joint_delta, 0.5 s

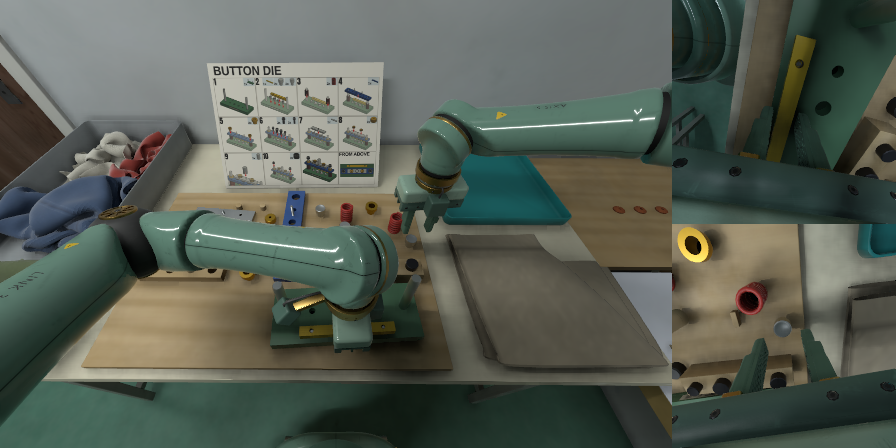R joints 111 34 -114 98 -108 84 -148, 515 -167 82, 0 0 -100, 10 -100 0, 38. L joints 77 9 -87 118 112 -124 62, 319 -18 51, 0 0 -100, 100 5 0, 26. Torso joints 269. Base. Head 0 50. Camera 172 0 499, 64 0 -77, 0 -100 0

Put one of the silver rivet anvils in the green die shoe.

R502500500501500501500500 L555504522522573488528506 T499 E500500
